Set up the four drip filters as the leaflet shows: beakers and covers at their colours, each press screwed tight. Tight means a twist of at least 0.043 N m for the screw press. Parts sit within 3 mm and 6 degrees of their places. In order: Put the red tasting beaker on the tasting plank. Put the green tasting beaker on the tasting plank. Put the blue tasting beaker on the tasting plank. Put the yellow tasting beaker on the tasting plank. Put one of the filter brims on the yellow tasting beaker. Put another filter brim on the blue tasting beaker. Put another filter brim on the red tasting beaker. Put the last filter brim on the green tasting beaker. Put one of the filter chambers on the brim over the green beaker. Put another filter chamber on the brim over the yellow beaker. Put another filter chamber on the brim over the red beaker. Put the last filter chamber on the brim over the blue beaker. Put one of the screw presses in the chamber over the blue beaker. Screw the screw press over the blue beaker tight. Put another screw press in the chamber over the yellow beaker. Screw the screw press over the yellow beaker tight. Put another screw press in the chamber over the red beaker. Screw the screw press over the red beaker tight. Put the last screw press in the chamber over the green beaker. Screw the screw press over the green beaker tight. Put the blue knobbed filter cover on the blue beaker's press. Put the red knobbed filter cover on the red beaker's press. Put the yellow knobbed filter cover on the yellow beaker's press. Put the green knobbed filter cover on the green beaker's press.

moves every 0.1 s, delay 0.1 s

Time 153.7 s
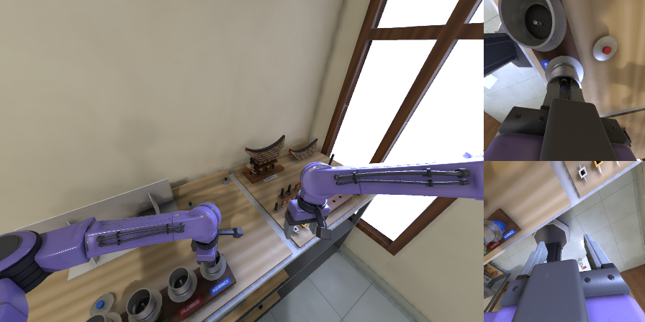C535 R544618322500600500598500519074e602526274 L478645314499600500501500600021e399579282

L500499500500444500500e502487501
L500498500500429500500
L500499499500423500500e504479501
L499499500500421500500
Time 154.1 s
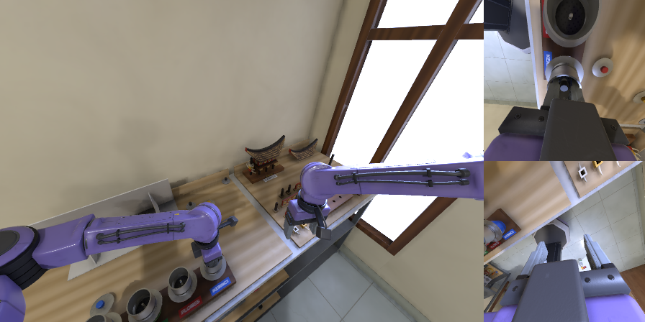C535 R544618322500600500598500519074e602526274 L477645315499600500446500584021e400575283

L499500500500420500500e506479501
L499499500500420500500
L500500500500420500500e506478500
L500500500500420500500
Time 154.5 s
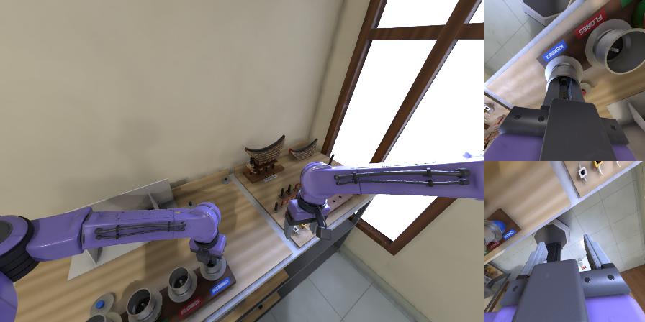C535 R544618322500600500598500519074e602526274 L476645315500600499401500512021e401568283

L500500500500420500500e510477500
L500500500500420500500
L500500500500420500500e511476499
L500499500500420500500
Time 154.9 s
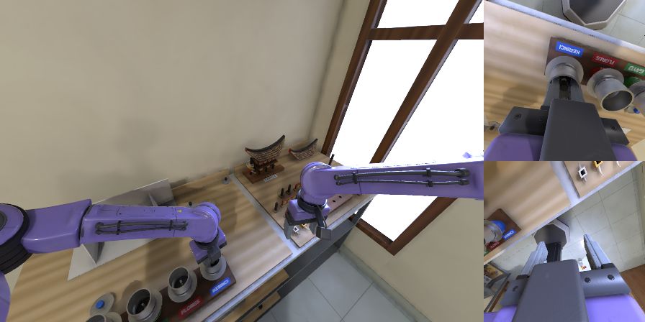C535 R544618322500600500598500519074e602526274 L475645315501600499428500431021e404560283

L500499500500420500500e514475498
L500499500500420500500
L500500500500421500500e517473496
L500500500500421500500
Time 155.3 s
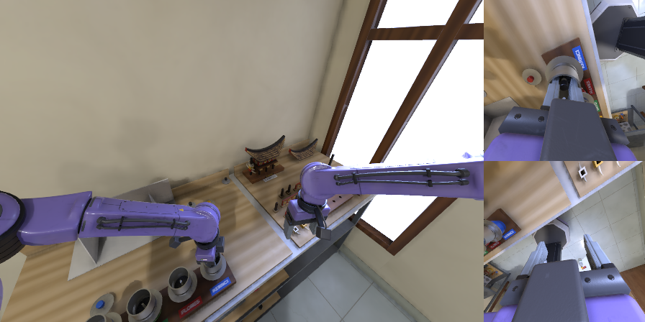C535 R544619322500600500598500519074e602526274 L475645314501600500507500400021e409552282

L500500500500421500500e521473495
L500499500500420500500
L500499500500420500500e525473493
L499499500500420500500
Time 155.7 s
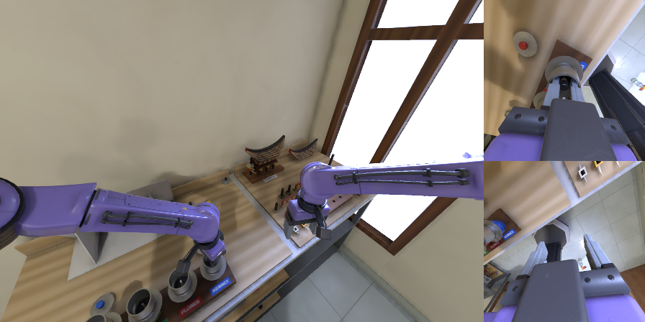C535 R544618322500600500598500519074e602526274 L476645313500600501581500442021e416543281

L499500500500420500500
L499500500500420500500e533475489
L499500501500420500500
L500500501500421500500
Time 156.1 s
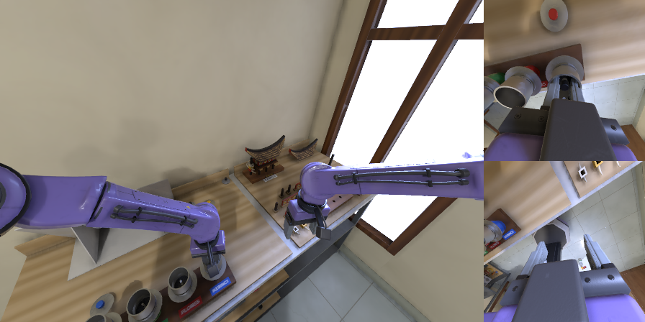C535 R544618322500600500598500519074e601526274 L476645313499600501597500526021e426534278

L500500501500421500500e537481487
L500500500501421500500
L500499500501420500500e536486487
L499499500501420500500
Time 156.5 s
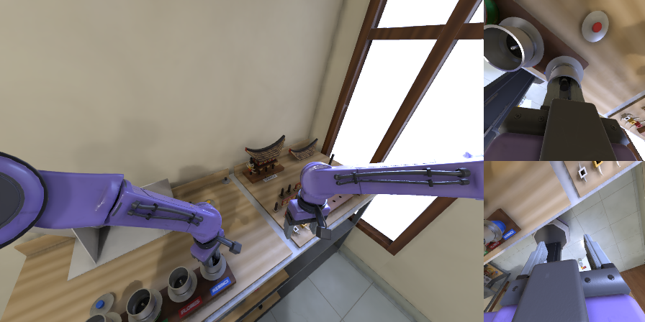C535 R544618322500600500598500519074e601526273 L477645313499600500542500591021e438528274

L499499501500431500485
L499500501500455500500
L500500501500478500500
L500500500
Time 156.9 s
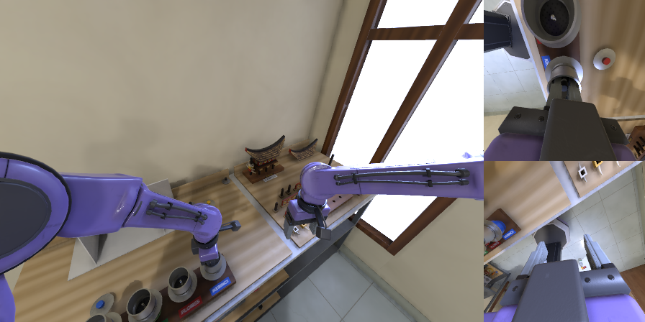C535 R544619322500600500598500519074e601526274 L477645315499600500474500596015e448525270

L500501500500504500500
L500504500500516500500
L500505500500533500500
L500505500500551500500e475508512
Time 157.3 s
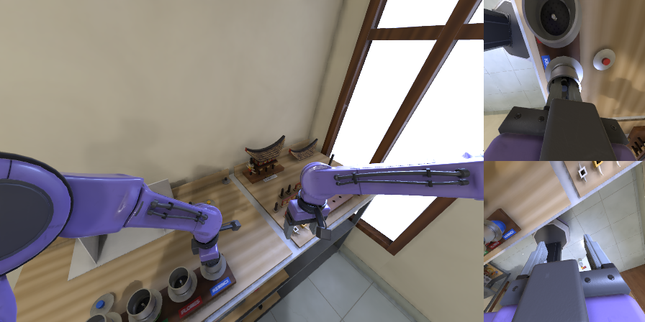C535 R544619322500600500598500519074e601526274 L477645315498600500479500598015e449525271

L500505500500565500500e467511514
L500505499499574500500e461514515
L500505499499577500500e461517515
L500505499499578500500e461520515
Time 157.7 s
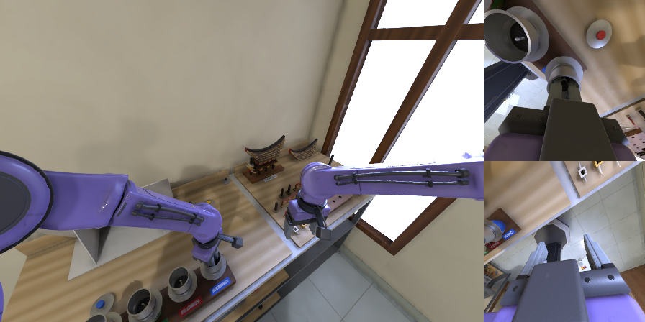C535 R544619322500600500598500519074e602526274 L477645314498600501545500589015e440527274

L500505499499578500500e461522515
L499505499499578500500e462525514
L499505498499578500500e464527513
L499505498499578500500e466529512
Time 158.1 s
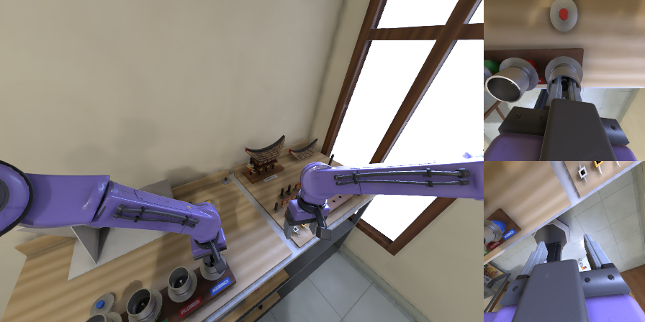C535 R544619322500600500598500519074e601526274 L476645313500600502597500525015e428533278

L499505498499578500500e469530511
L499505498499579501500e471531510
L499505498499579501500e473530508
L499504498499579501500e476531507
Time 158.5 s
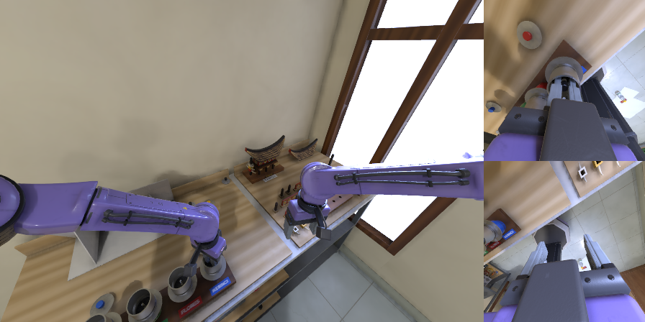C535 R544619322500600500598500519074e601526274 L476645313501600502582500443015e418541281

L499504499499578500500e478530506
L499504499499578501500e479530505
L499504500499578500500e482530505
L499504500500578500500e484529504
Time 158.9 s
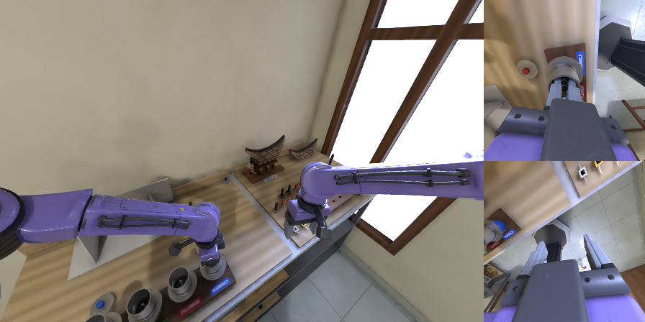C535 R544618322500600500598500519074e602526274 L475645314501600500511500401015e410550282

L498504500500578500500e486529503
L498504501500578500500e487527502
L498505501500578500500e489527502
L499505501500578500500e489526501
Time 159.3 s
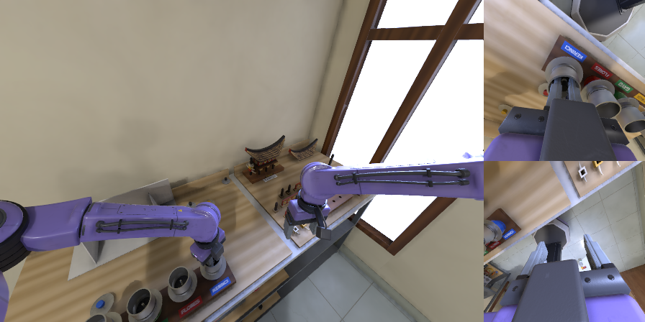C535 R544618322500600500598500519074e601526274 L475645315501600499433500426015e405558283

L499504501501578500500e491527501
L499504501501578500500e491526500
L499504501500578500500e492527500
L499505501500578500500
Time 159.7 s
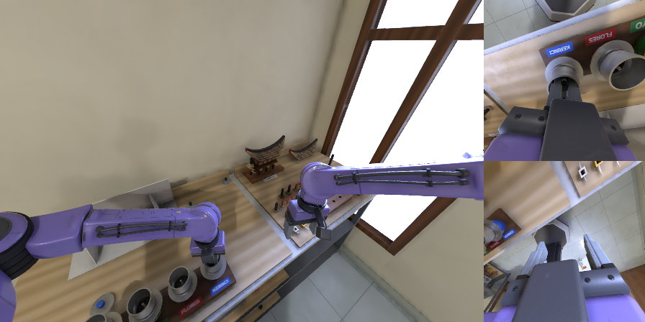C535 R544618322500600500598500519074e602526274 L476645315500600499400500502015e402566284

L499505501500578500500
L500505501500578500500e495523499
L500504501500578500500e495525499
L500502501500578500500e495524499
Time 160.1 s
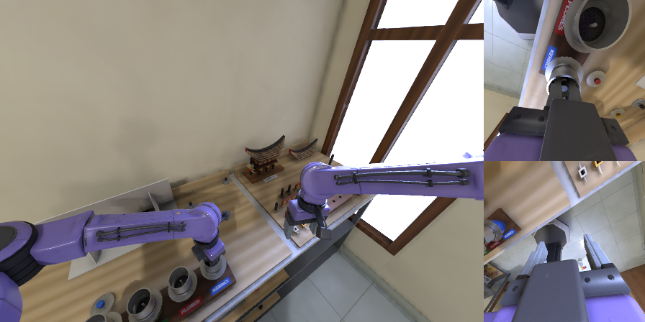C535 R544618322500600500598500519074e602526274 L477645315498600499435500576015e401572283

L500501501500568499500
L500501500500546499500
L500501500
hold
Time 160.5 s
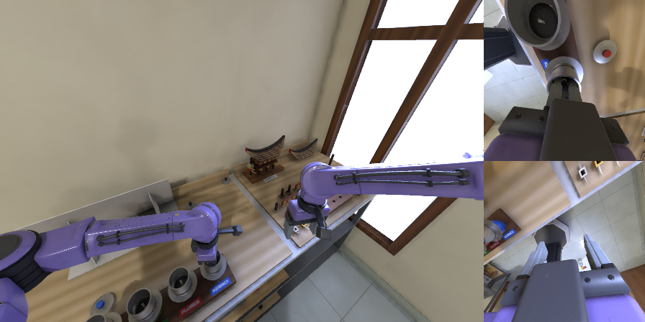C535 R544618322500600500598500519074e602526274 L477645314499600500497500600015e399578283

hold
hold
L500501500500500500515
L500501500500500500507
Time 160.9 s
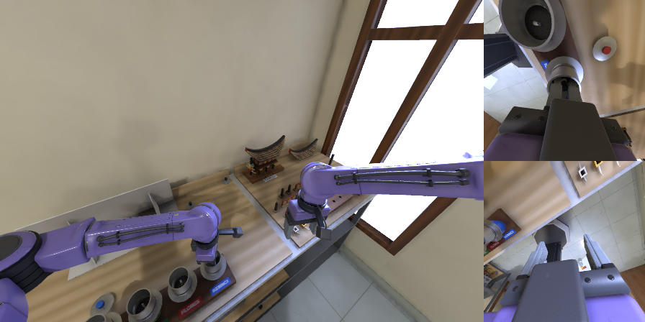C535 R544618322500600500598500519074e602526274 L477645314499600500501500600015e399579282

hold
hold
L500500500500498500500
L500500500500480500500
L500499499500458500500e502490501
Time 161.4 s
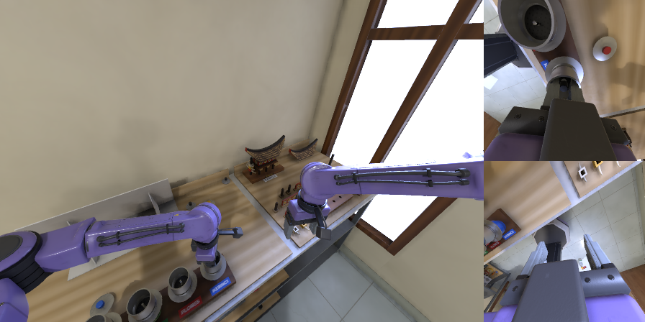C535 R544618322500600500598500519074e602526274 L477645314499600500501500600022e399579282

L500499500500439500500
L500499500500430500500e503483501
L500499500500427500500
L500500500500426500500e505480501
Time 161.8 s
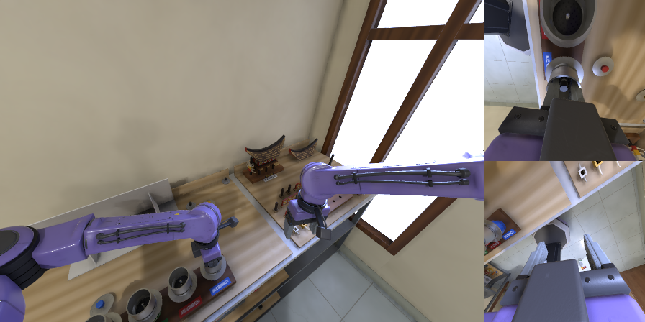C535 R544618322500600500598500519074e602526273 L477645315499600499450500586022e400574283

L500499500500426500500
L500500499500426500500e505480500
L500499500500426500500
L500499500500426500500e507480500
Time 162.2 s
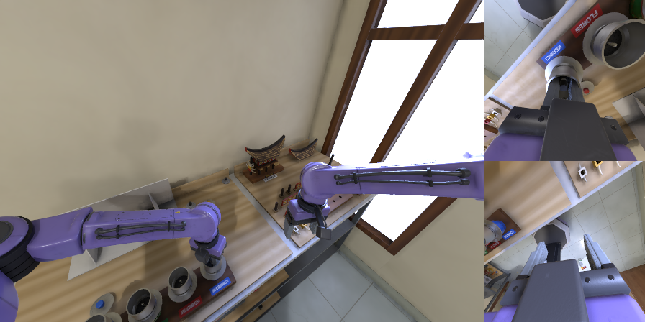C535 R544618322500600500598500519074e602526273 L476645315500600499403500523022e402568283

L500499500500426500500
L500500500500426500500e508478499
L500500500500426500500
L500500500500426500500e512478499
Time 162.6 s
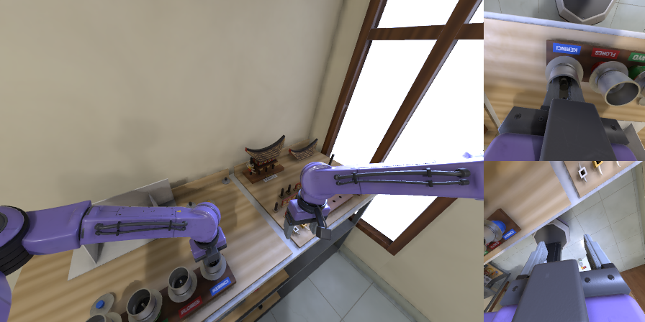C535 R544618322500600500598500519074e602526274 L475645315501600499417500445022e404561283

L500500500500426500500
L500500500499428500485
L499500500500446500500e511482498
hold
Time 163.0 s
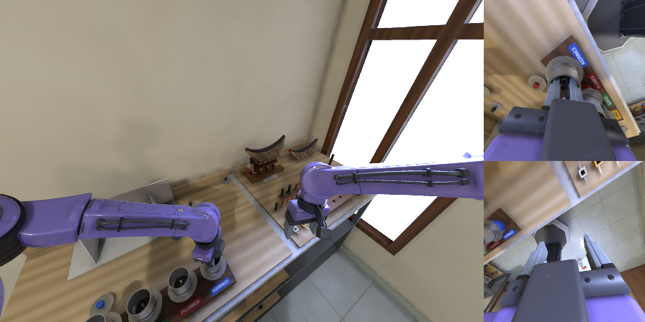C535 R544618322500600500598500519074e602526274 L475645314501600500483500401015e408553282

L500500500500487500500
L500500500500498500500
L500503500500510500500
L500506499500523500500
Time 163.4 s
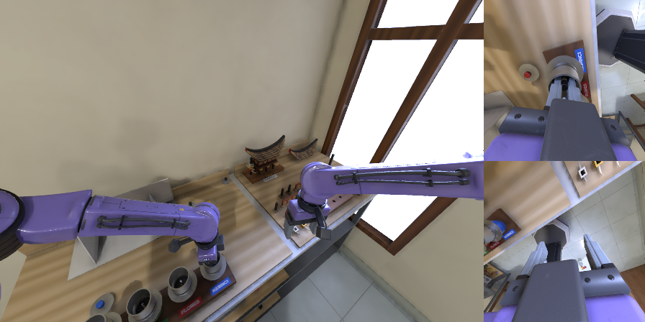C535 R544618322500600500598500519074e602526274 L475645314501600500511500401015e410550282

L500506499500543500500e491519503
L500506500500560500500e489525504
L500506500499572500500e485529503
L499506500499578500500e487530503
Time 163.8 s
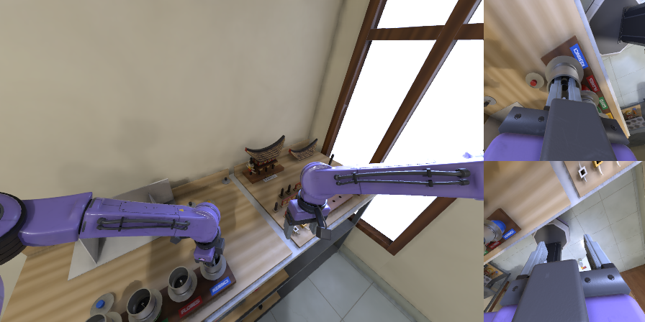C535 R544618322500600500598500519074e601526274 L475645315501600500474500403015e408554283

L500506500499580500500e487529502
L500506499500580500500e489527501
L499506499500580500500e489527500
L499506499500578500500e491527500
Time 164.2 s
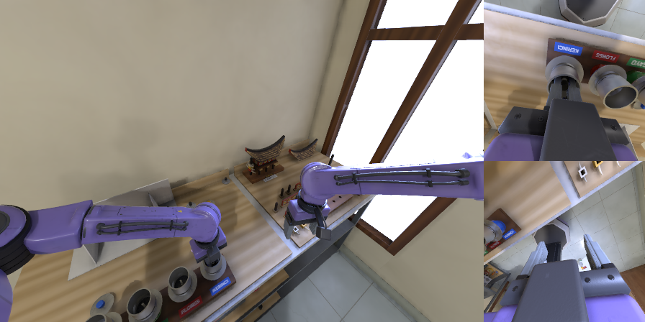C535 R544619322500600500598500519074e601526274 L476645316500600499410500456015e404562284

L499506500499566500500
L500500501500480500500
hold
hold
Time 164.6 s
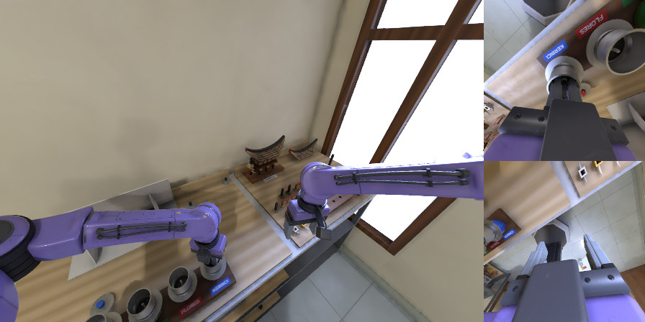C535 R544618322500600500598500519074e602526274 L477645316500600499402500521015e402568284

L500501500500477500500
R500500500
hold
L500501500500500500515
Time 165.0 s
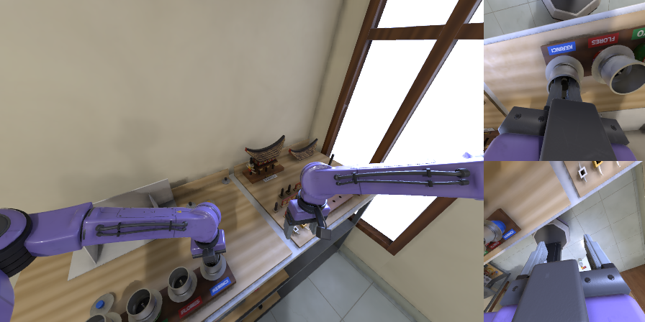C535 R544618322500600500598500519074e601526274 L476645316500600499402500481015e403564283

L500501500500500500507
L500500500
hold
hold
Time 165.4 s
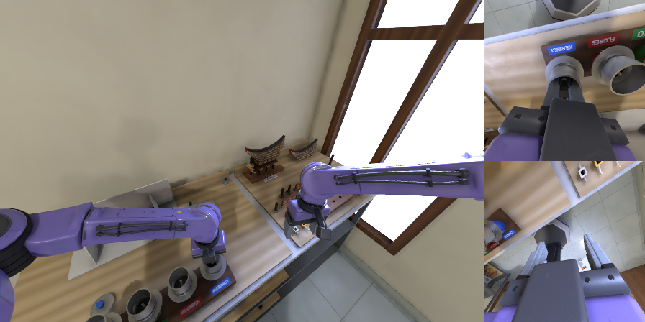C535 R544619322500600500598500519074e601526274 L476645315500600499402500480022e403564283

hold
L500486500e499496498
L500471500e495488494
L496453499e493478489
L489443497e486472482
L474444493e475474473
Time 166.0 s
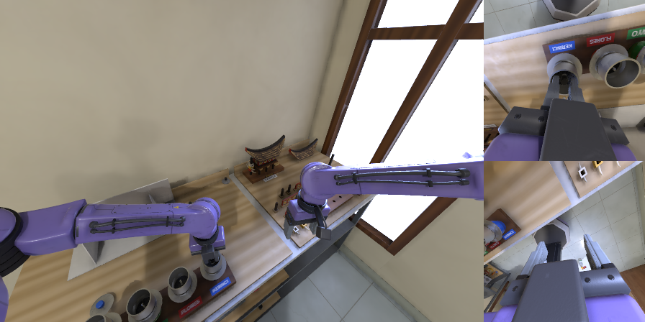C535 R544619322500600500598500519074e602526273 L476638315500600499402500480022e402561282

L460453489
L451466486
L449477486
L457485488
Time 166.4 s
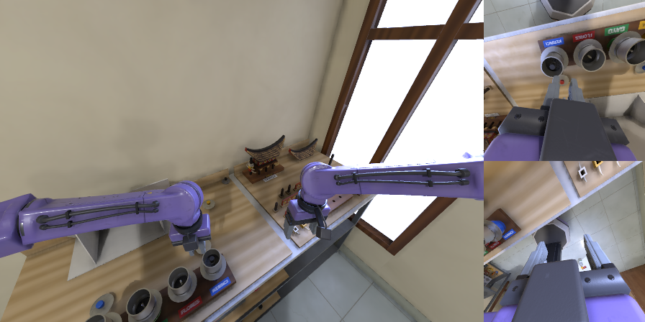C535 R544619322500600500598500519074e601526274 L466622313500600500402500480022e393553272

L468491491
L482495495
L491498498
hold
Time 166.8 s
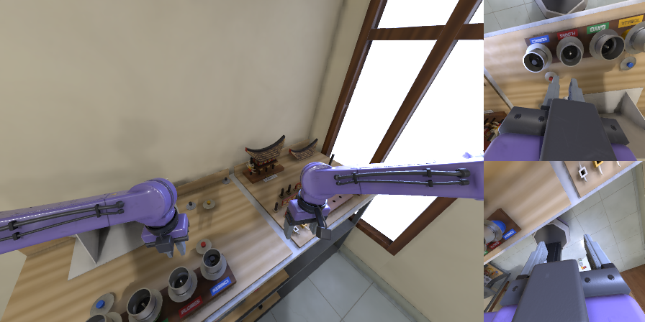C535 R544618322500600500598500519074e602526274 L454618310501600500402501480022e385553263

hold
hold
hold
B500500506
B500500517
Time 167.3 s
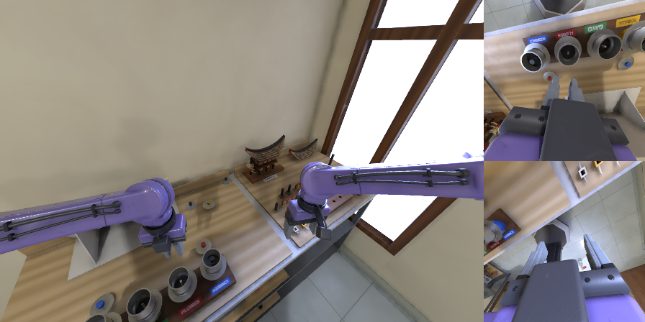C535 R544618322500600500598500519074e602526274 L453618309500600499402500480022e384553262

B500500530
R498500500 L498500499 B500500542
B500500553
B500500563
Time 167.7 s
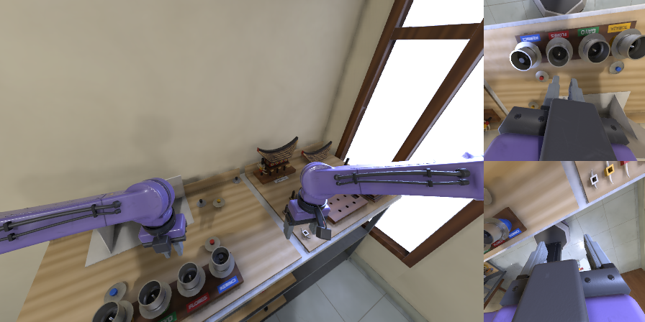C535 R544619322500600500598500519074e602526272 L453618309500600499402500480022e385553264

B500500571
R499500500 B500500577
B500500581
L499500499 B500500582
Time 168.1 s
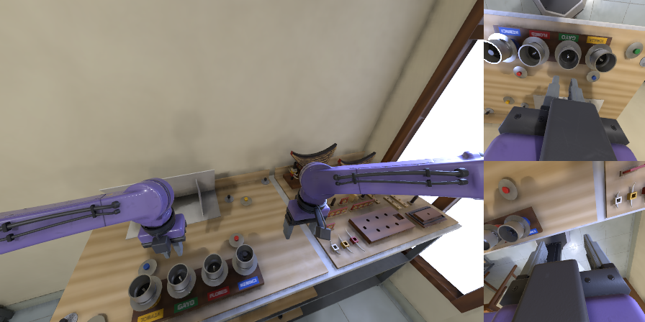C535 R544619322500600500598500519074e603526271 L453618309500600499402500480022e385553265

B500500582
B500500580
B500500577
B500500571
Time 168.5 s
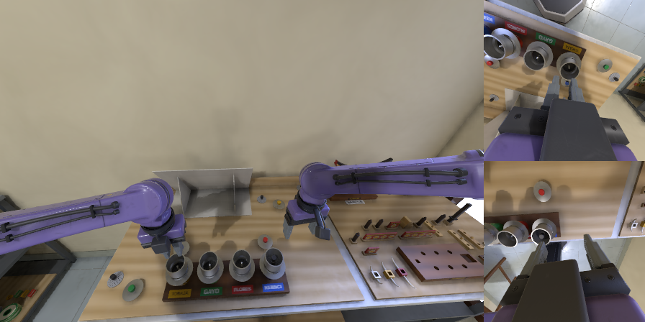C535 R544619322500600500598500519074e603526271 L453618309500600499402500480022e385553265

B500500563
B500500553
L501500500 B500500542
B501500531
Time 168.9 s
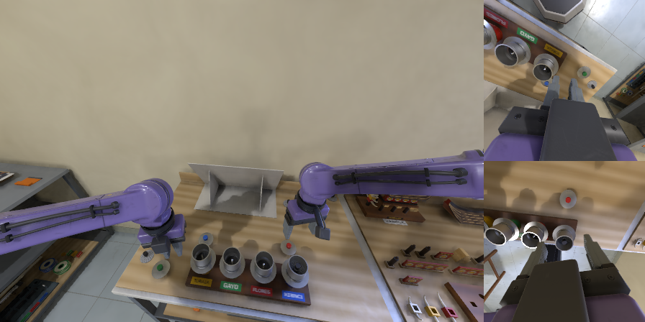C535 R544619322500600500598500519074e602526272 L453618309500600499402500480022e385553263

R502500499 L502500501 B501500518
hold
R502500500
hold
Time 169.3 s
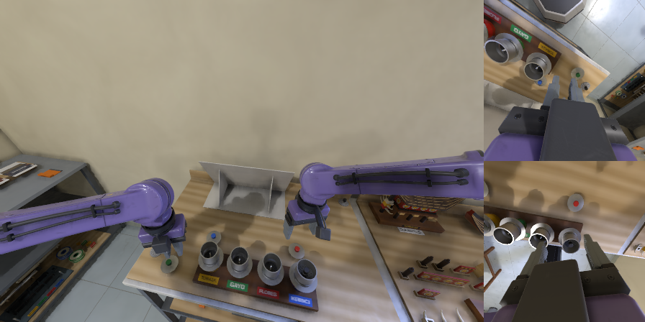C535 R544619322500600500598500519074e602526274 L453618309500600499402500480022e384553262

hold
hold
hold
L492504505500495500517
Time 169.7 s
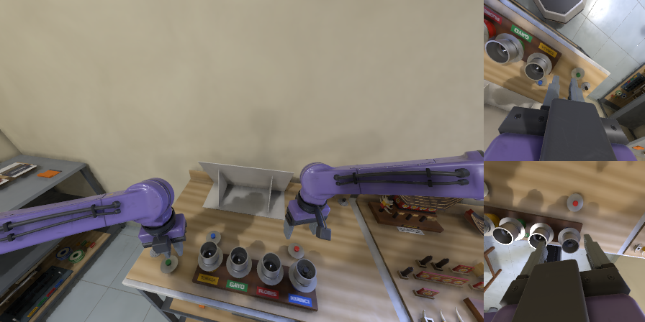C535 R544619322500600500598500519074e602526274 L453618309500600499402500480022e384553262

L484509511500490500500
L472514519500484500500
L464518525500480500500
L460520528500477500500
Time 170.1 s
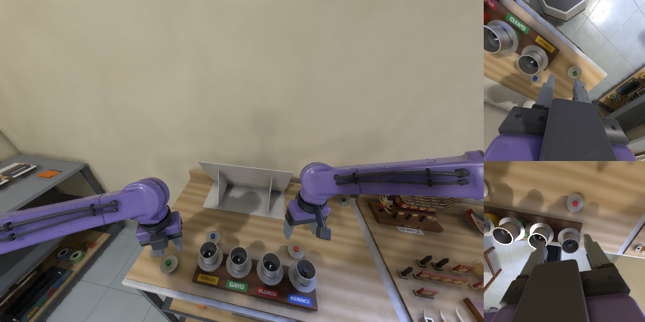C535 R544619322500600500598500519074e601526274 L448621313500600499405500470039e383554261

L458521529500475500500
L459522528500475500500
L459524528500475501500e494513498
L459526528500476500500e496515501
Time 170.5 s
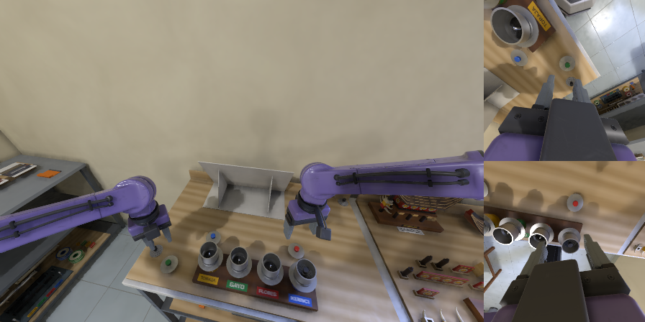C535 R544619322500600500598500519074e601526274 L435628322501600499416500445039e381558259

L460528527501476501500e497514502
L462532526501475500500e499515505
L466536524501475501500e501515507
L469540521500475500500
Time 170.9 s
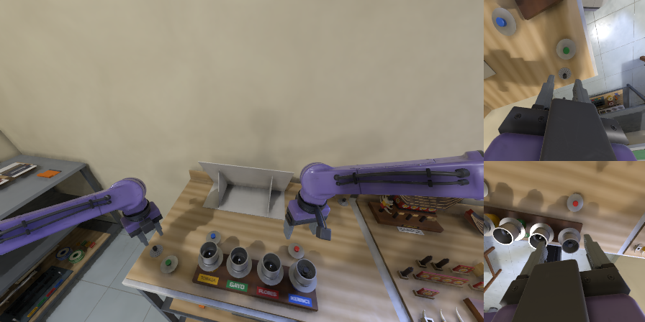C535 R544619322500600500598500519074e602526274 L422637330501600499434500425039e380562260

L473544517500476500500
L479544513500478500500
L485542508501480500500
L492533505501484501500
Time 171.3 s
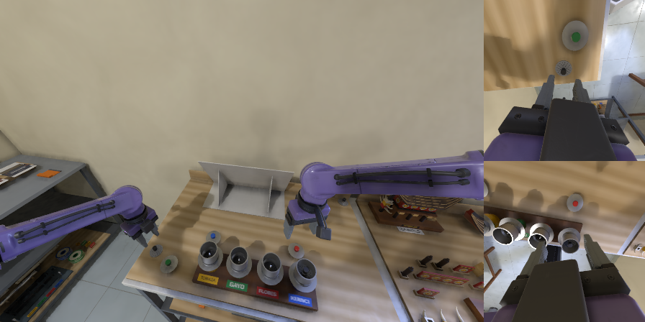C535 R544618322500600500598500519074e602526273 L413650335501600498456499410039e381567263

L496524503501489501500
L500514501501494500500
hold
hold
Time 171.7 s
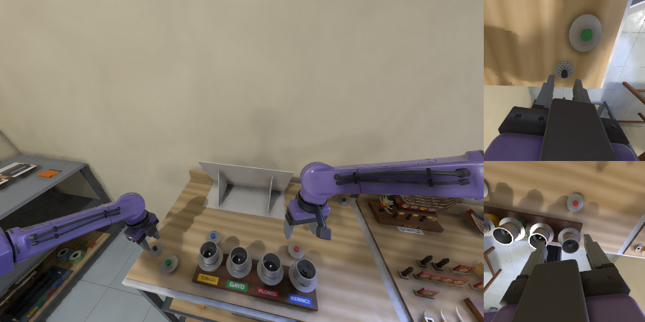C535 R544618322500600500598500519074e601526273 L411658336501600499467500406039e382570266

L500501500500499500500
hold
L500500500
hold
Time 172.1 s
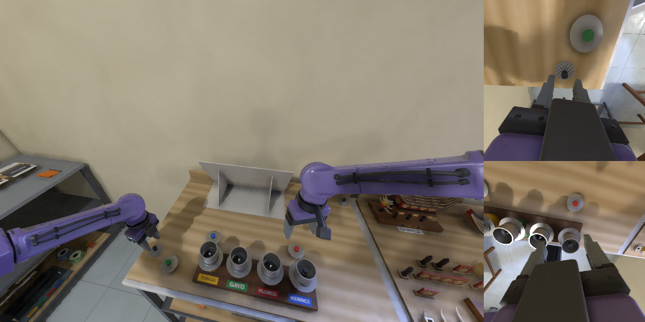C535 R544618322500600500598500519074e602526274 L412658336501600499468500405039e382570266

L500505499
L499516499e500511502
L499525499
L499530499
L500526499
